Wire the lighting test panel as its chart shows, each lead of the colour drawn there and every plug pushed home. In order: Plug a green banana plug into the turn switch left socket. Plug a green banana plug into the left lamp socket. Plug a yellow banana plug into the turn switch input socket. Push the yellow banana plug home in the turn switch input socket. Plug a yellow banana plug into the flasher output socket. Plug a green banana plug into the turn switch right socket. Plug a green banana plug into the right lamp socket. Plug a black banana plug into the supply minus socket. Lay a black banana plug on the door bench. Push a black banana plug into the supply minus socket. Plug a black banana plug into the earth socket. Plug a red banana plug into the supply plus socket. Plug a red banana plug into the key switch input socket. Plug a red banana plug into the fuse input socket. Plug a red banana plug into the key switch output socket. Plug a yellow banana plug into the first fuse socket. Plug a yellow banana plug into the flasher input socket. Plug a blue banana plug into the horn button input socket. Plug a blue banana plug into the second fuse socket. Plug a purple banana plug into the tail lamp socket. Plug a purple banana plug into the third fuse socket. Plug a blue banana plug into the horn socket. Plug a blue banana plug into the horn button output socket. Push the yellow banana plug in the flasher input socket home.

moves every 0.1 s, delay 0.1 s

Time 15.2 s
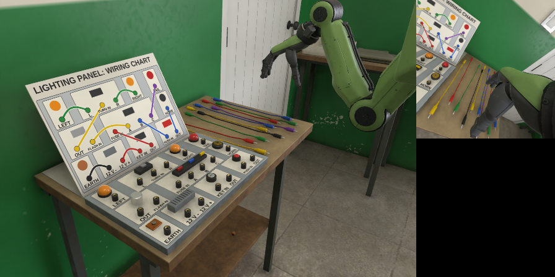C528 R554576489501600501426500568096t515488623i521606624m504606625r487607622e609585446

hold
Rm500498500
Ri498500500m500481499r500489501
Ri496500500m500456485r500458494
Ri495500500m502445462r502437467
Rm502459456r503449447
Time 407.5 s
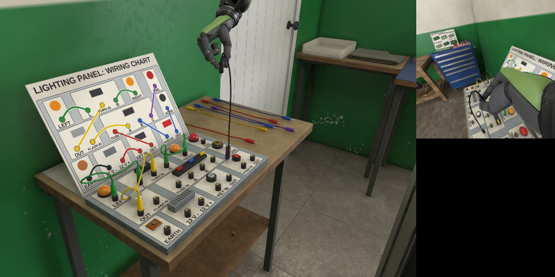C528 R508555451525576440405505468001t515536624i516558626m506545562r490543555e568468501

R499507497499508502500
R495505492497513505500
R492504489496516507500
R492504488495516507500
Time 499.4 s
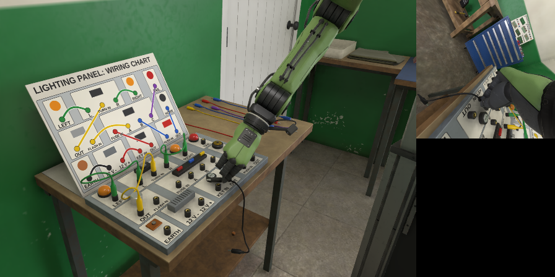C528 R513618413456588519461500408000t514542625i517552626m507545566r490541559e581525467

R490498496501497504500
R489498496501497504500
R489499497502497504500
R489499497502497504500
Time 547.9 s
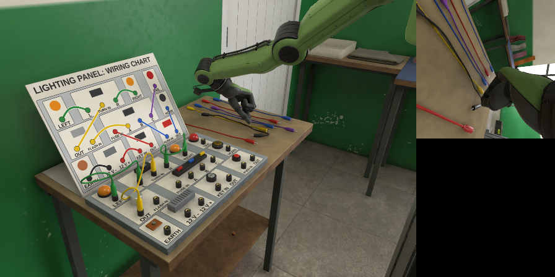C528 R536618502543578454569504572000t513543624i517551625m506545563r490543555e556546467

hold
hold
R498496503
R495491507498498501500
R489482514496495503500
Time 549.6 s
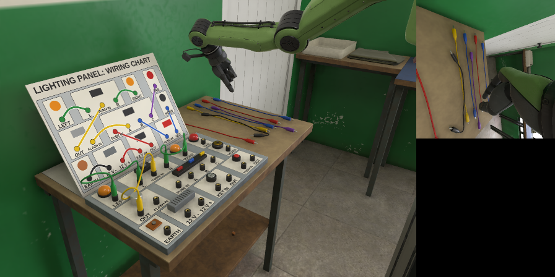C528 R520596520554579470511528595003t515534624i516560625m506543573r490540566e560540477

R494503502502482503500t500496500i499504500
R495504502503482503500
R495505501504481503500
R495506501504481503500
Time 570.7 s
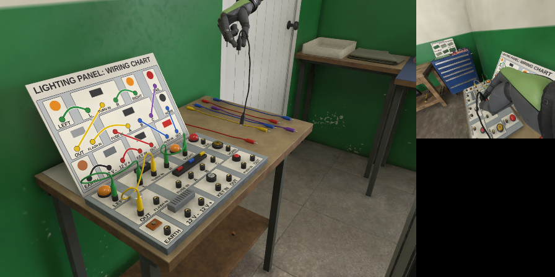C528 R520545469519573434404500473000t515537624i516559626m507545563r490544555e587464507

B500500505
B500500519
R499500499 B500500538
R498500498 B500500551
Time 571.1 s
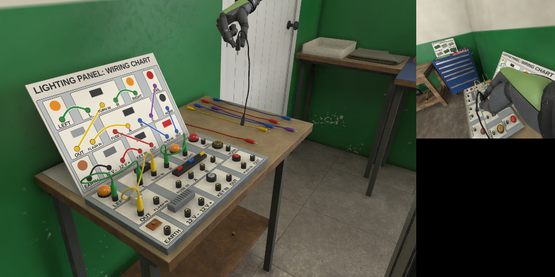C528 R519545467520573435404500471000t515537624i516559626m507545563r490544555e585464507

B500500553
R499499498 B500500543
B500500526
R502499501500500500500
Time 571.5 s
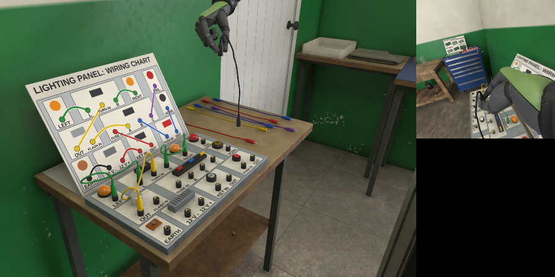C528 R506545451529573438410500457000t515537624i516559626m507545563r490544555e567464501

R502500503
hold
hold
hold
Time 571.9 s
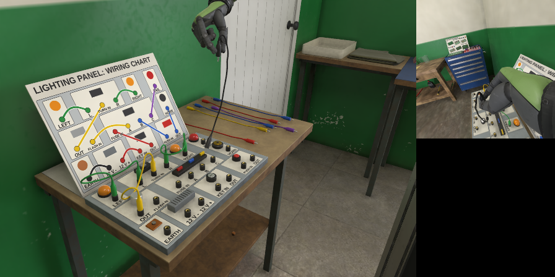C528 R506545450530573439410500456000t515537624i516559626m507545563r490544555e565464500

hold
hold
R501500500
hold
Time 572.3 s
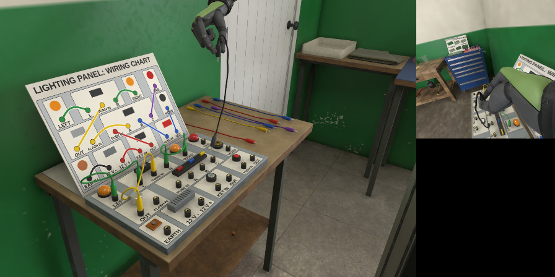C528 R506545450530573439410500456000t515537624i516559626m507545563r490544555e565464500

hold
hold
hold
hold
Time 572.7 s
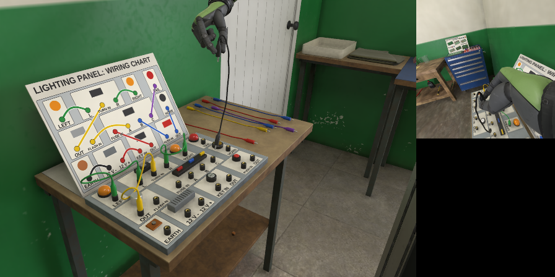C528 R506545450530573439410500456000t515537624i516559626m507545563r490544555e565464500

hold
hold
hold
hold
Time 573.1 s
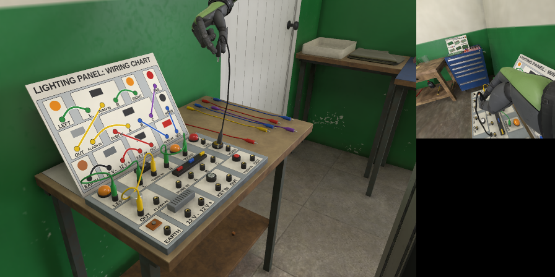C528 R506545450530573439410500456000t515537624i516559626m507545563r490544555e565464500

hold
hold
hold
hold
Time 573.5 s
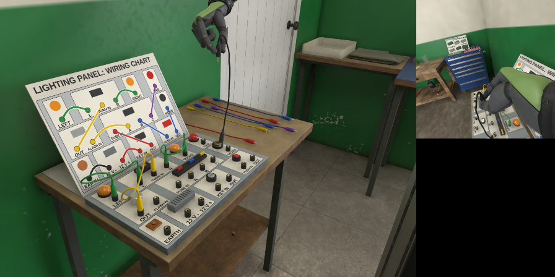C528 R506545450530573439410500456000t515537624i516559626m507545563r490544555e565464500

hold
hold
hold
hold
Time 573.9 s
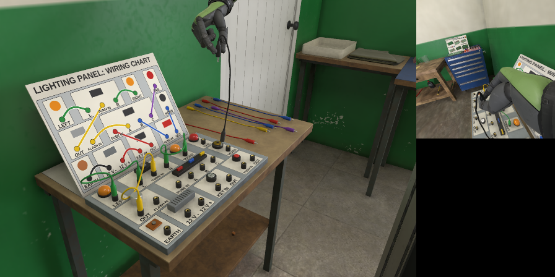C528 R506545450530573439410500456000t515537624i516559626m507545563r490544555e565464500

hold
hold
hold
hold
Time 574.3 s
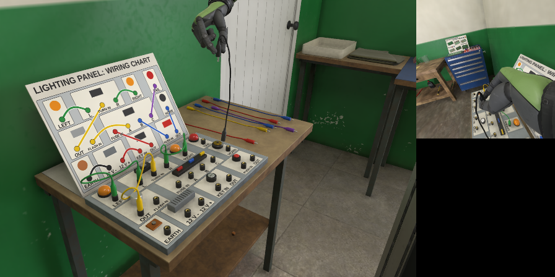C528 R506545450530573439410500456000t515537624i516559626m507545563r490544555e565464500

hold
hold
hold
hold
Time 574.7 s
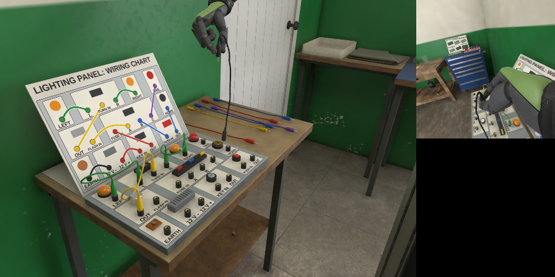C528 R506545450530573439410500456000t515537624i516559626m507545563r490544555e565464500

hold
hold
hold
hold
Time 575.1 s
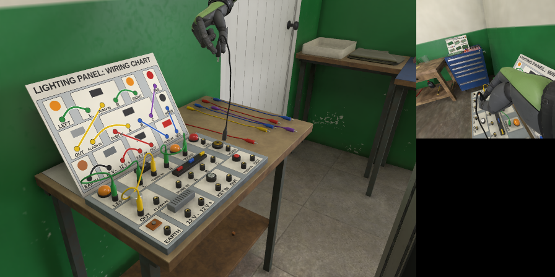C528 R506545450530573439410500456000t515537624i516559626m507545563r490544555e565464500

R500501499
R501503498500501500500
R503506496501502500500
R504508495501502500500
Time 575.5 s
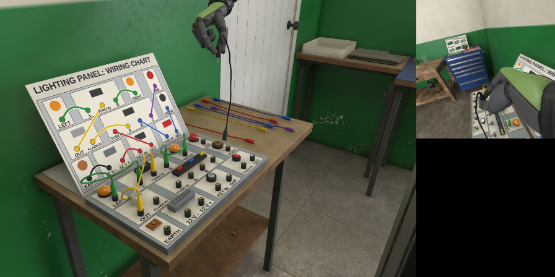C528 R506545450530573439410500456000t515537624i516559626m507545563r490544555e565464500

R503508495501502500500
R503507496501502499500
R503507495501502499500
R503507495501503500500
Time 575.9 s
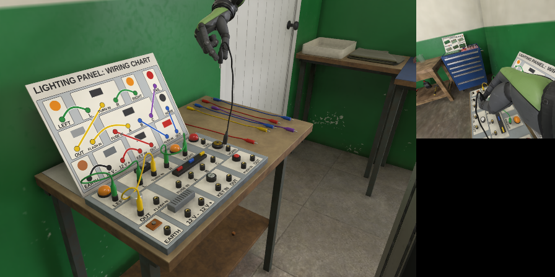C528 R507549448528574439409501459000t515537624i516559626m507545563r490544555e566466500

R503507495501503500500
R504507494502502500500
R504507494502502500500
R504507495501503499500
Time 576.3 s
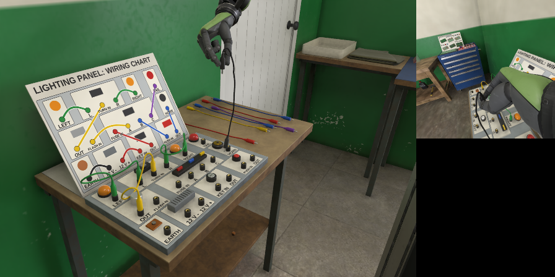C528 R509552446526575439407502463000t515537624i516559626m507545563r490544555e567467501

R504507495501503499500
R505506495501502500500
R504506495501502500500
R504505496501502500500
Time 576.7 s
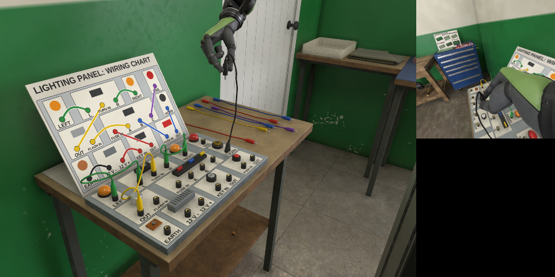C528 R510555444525576440406504466000t515537624i516559626m507545563r490544555e569468501

R503503497501501500500
R501502498501501500500
hold
R501500499
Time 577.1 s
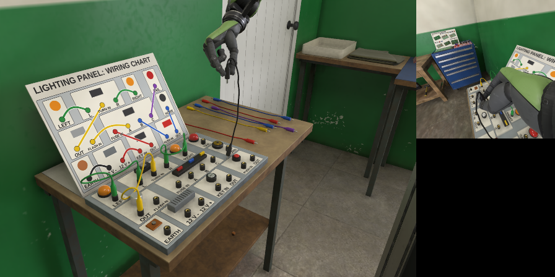C528 R511557442523577440405504468000t515537624i516559626m507545563r490544555e569469501

hold
hold
R499500499500502501500
R497500497499504502500
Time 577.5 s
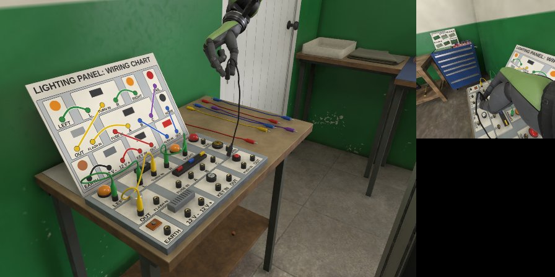C528 R511557442523577440405504468000t515537624i516559626m507545563r490544555e569469501

R496500495498507503500
R495500493496510504500
R494501492495513506500
R493502491495515506500
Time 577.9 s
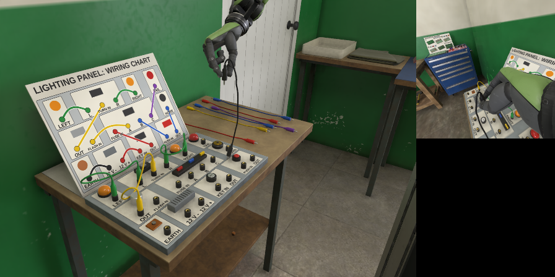C528 R509557440514575436402500478000t515537624i516559626m507545563r490544555e575474502

R492503490496517505500
R491503490496517505500
R492503491495517505500
R492504491495517505500
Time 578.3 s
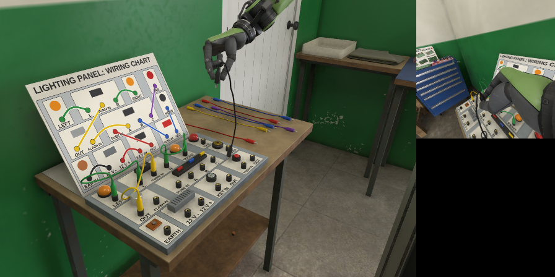C528 R505557437492571430400491502000t515537624i516559626m507545563r490544555e587488502

R492505491495517504500
R492505490496517503500
R492506489496517502500
R491507488496518501500
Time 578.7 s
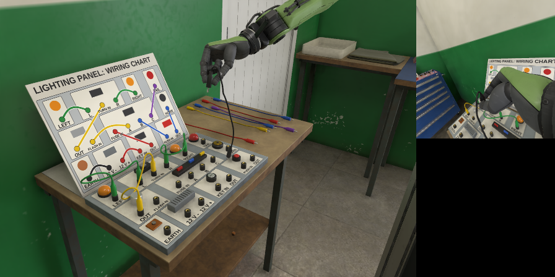C528 R500559433470565430405486527000t515537624i516559626m507545563r490544555e599507495

R490510487497518499500
R489512486497517497500
R489515485499516495500
R488518484500513494500
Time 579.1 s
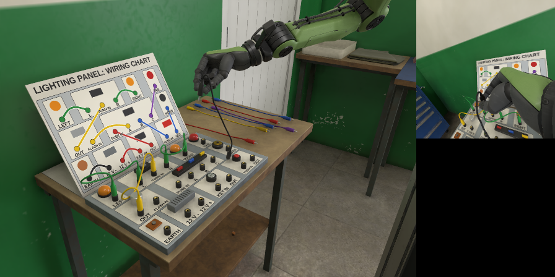C528 R495563429454562437415489552000t515537624i516559626m507545563r490544555e607528478

R488519482501510493500
R488519480502507493500t501514495r500500501
R488516478502503494500t501515495i502484495
R487515478502501495500t501514495i502486495
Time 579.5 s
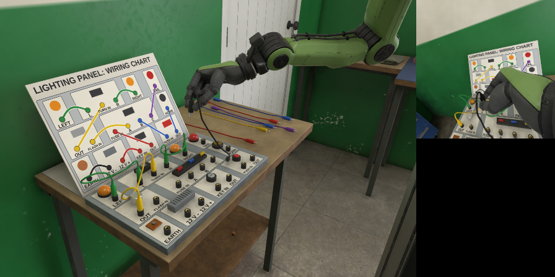C528 R489571422451568445423497564000t515537624i516559626m507545563r490544555e605544457

R488514477502499496500
R489514475501498497500
R491515475501497498500
R493516476500497499500
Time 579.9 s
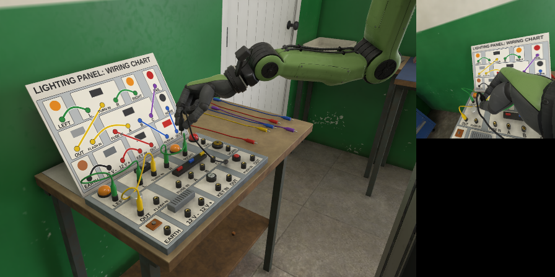C528 R484578412456572446423500564000t515537624i516559626m507545563r490544556e600550441

R496518477500497499500
R499520479500497499500
R501522480500497499500
R503523481500497500500
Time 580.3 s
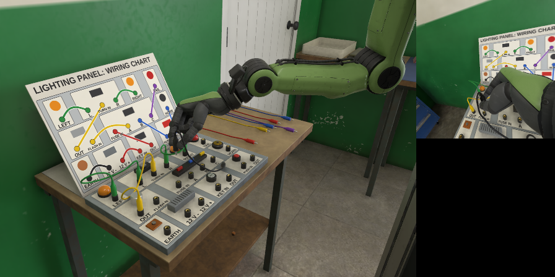C528 R482586402459573444420501560000t515537624i516559626m507545563r490544556e597553430

R505522483500497500500
R507522484500497500500
R508521486500498500500
R509520488500498500500
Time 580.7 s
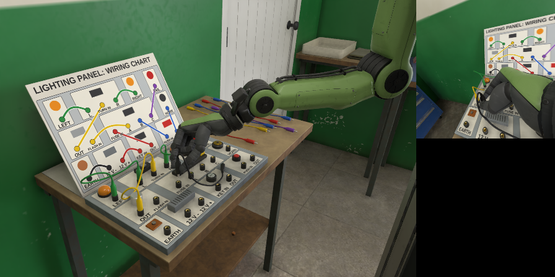C528 R484596395462573443417501556000t515537624i516559626m507545563r490544556e598553423

R508516491501498500500
R507513493
R505509495500499499500
R503506497
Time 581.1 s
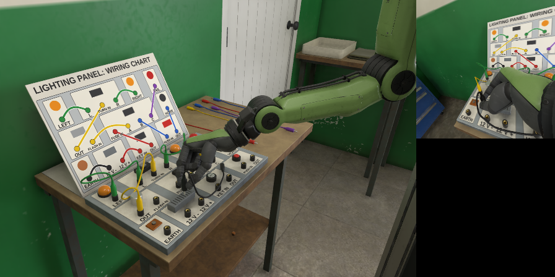C528 R487603390464573442416501554000t515537624i516559626m507545563r490544556e599553420

hold
hold
hold
hold
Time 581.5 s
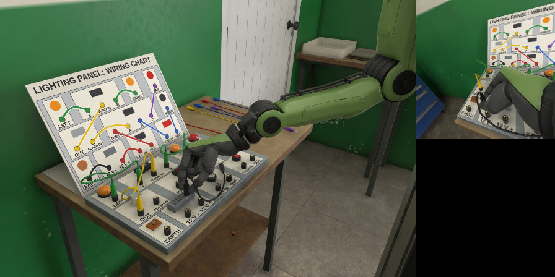C528 R488604389464573442416502554000t515537624i516559626m507545563r490544556e599553419

hold
hold
hold
hold
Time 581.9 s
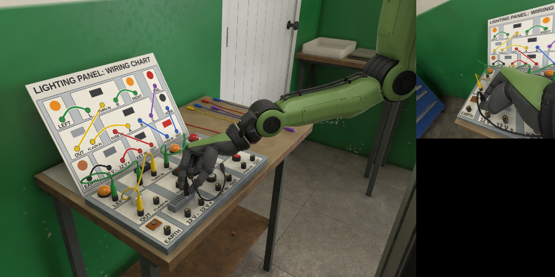C528 R488604389464573442416502554000t515537624i516559626m507545563r490544556e599553419

hold
R500502500
R500505500499500501500
R500508500499501501500
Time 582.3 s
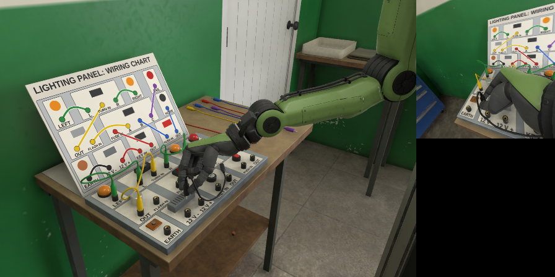C528 R488605390464573442416502554000t515537624i516559626m507545563r490544556e599553419

R501511500498501501500
R501511499
R501511499498501501500
R500508499
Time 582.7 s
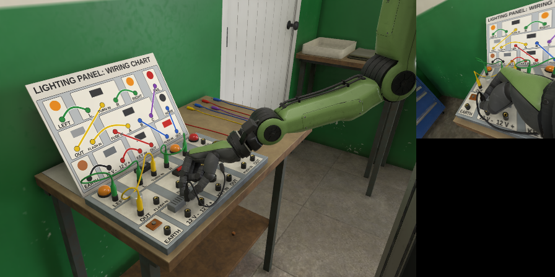C528 R488609389463572441416501555000t515537624i516559626m507545563r490544556e598553419

R500505499
R500502500
R500501500
hold
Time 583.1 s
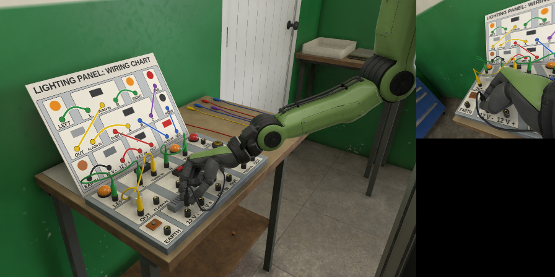C528 R488611389462570440417502555000t515537624i516559626m507545563r490544556e597553418

hold
hold
hold
hold
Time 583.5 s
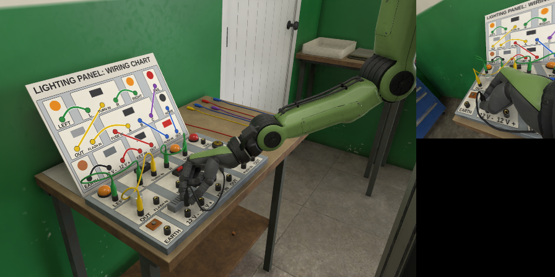C528 R488611389462571440417502555000t515537624i516559626m507545563r490544556e597553418

R501501500
R501501501500500499500
R501502501
R501503500
